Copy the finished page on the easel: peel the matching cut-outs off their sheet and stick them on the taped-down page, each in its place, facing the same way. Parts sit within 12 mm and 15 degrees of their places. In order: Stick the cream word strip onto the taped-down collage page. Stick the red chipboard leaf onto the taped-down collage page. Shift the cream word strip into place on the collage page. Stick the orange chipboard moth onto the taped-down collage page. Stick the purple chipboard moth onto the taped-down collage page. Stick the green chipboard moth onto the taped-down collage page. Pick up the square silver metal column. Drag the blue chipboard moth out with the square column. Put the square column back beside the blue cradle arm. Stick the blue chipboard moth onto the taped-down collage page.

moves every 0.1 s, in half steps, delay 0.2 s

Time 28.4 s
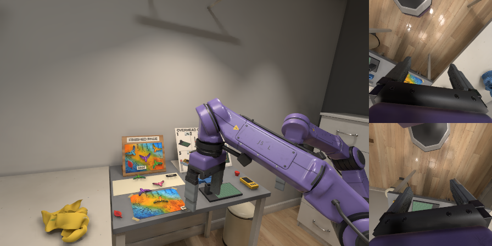C513 R600585401500600500431500427094e674563423 L519575354500600500431500428094e584557315

hold
R500498500 L500498500
R500494500e500494500 L500492500e500494500
R500486500e500486500 L500486500e500486500
R500476500e500476500 L500476500e500476500
R500468500e500466500 L500468500e500466500
R500458500e500458500 L500458500e500458500
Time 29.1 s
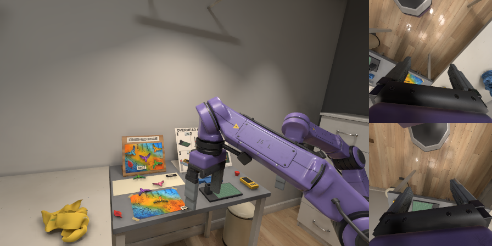C513 R600584401500600500431500427094e674562423 L519574354500600500431500428094e584555315

R500450500e500450500 L500450500e500450500
R500442500e499444498 L500442500e498446501
R500434500e499440496 L500434500e494444500
R502430499e499438493 L500430500e494442500
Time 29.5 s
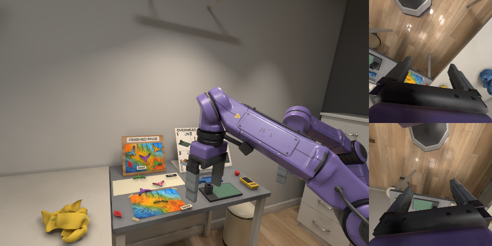C513 R600577401500600500431500427094e674555423 L519567354500600500431500428094e584549315

R502432499e500438494 L500432500e494442500
R500434500e500438497 L500434500e497442500
R500438500e500440500 L502438499e500440500
R500440500e500440500 L500440500e500440500
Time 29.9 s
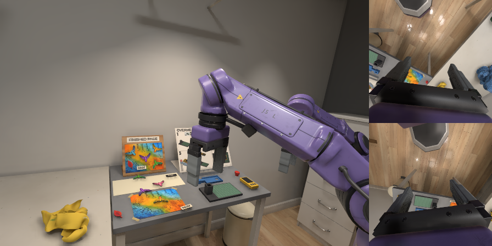C513 R600566401500600500431500427094e674545422 L519556354500600500431500427094e583540315

R500440500e500440500 L500440500e500440500
R500440500e500440500 L500440500e500440500
R500442500e501440502 L500442500e500440500
R500440500e500440500 L500440500e500440500
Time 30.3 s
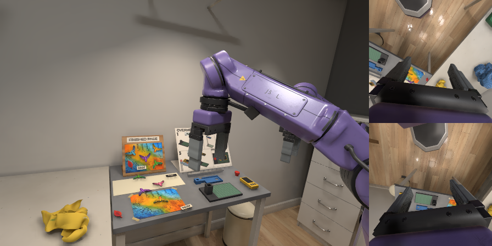C513 R600557401500600500431500427094e674536422 L519547354500600500431500428094e583531315

R500442500e501440502 L500442500e502440499
R500438500e500440500 L500438500e500440500
R500440500e500440500 L500440500e500440500
R500440500e501440502 L500440500e500440500
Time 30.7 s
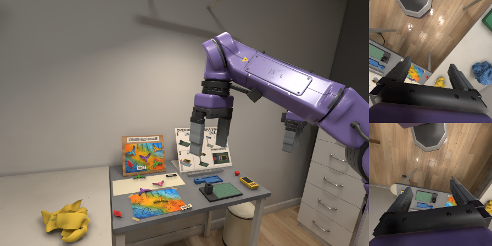C513 R600548401500600500431500427094e674527422 L519538354500600500431500427094e583522315

R500440500e500440500 L500438500e500440500
R500440500e500440500 L500440500e500440500
R500440500e500440500 L500440500e500440500
R500442500e501442502 L500442500e503440500
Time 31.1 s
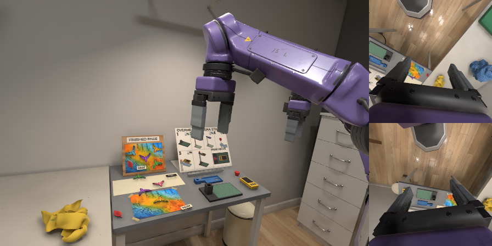C513 R600539401500600500431500427094e674518422 L519529354500600500431500428094e582512315

R500440500e500440500 L500440500e500440500
R500440500e501440502 L502440499e500440500
R501440502e501440502 L502440499e502440499
R500438500e500440500 L500438500e500440500
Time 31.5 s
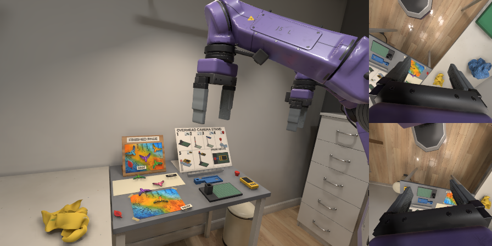C513 R600530401500600500431500427094e674509422 L519520354500600500431500427094e583503315

R502440499e501440502 L500440500e500440500
R500438500e500440500 L500438500e500440500
R500438500e500440500 L500438500e500440500
R500440500e501440502 L500440500e502440499
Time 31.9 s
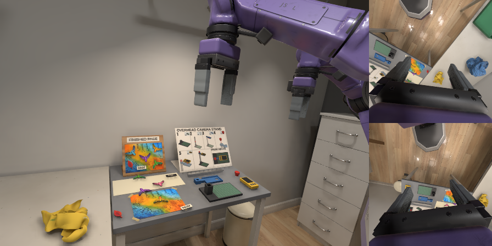C513 R600521401500600500431500427094e674500422 L519511354500600500431500427094e583494315

R500442500e501440502 L500442500e502440499
R502442499e501440502 L500442500e503440500
R500440500e500440500 L500440500e500440500
R500440500e500440500 L500440500e500440500
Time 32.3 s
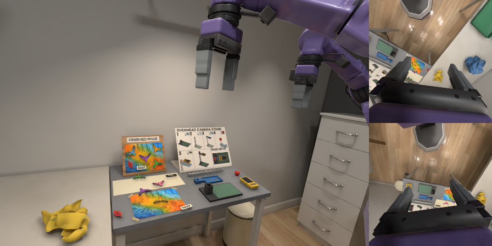C513 R600512401500600500431500427094e674491422 L519502354500600500431500427094e583485315

R500440500e500440500 L500440500e500440500
R500438500e500440500 L500438500e500440500
R500438500e500438500 L500438500e500440500
R500438500e500440500 L501438502e500438500
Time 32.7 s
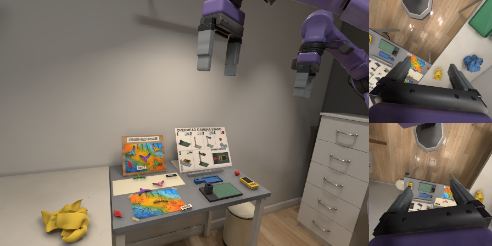C513 R600502401500600500431500427094e674481422 L519493354500600500431500427094e583476315

R500440500e500438500 L501438502e500440500
R500442500e501440502 L500440500e502440499
R500446500e501442504 L502444499e504438499
R500452500e502444509 L500452500e510438499
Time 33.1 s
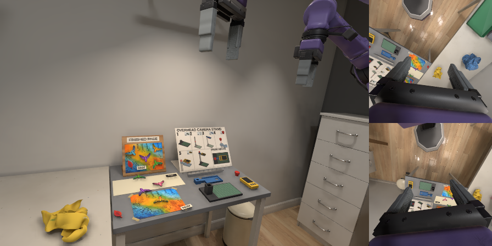C513 R600493401500600500431500427094e674472422 L519483354500600500431500428094e583467315

R500460500e502454509 L502462499e510448499
R503470500e502464506 L500470500e506460500
R503480500e501478502 L500480500e503476500
hold
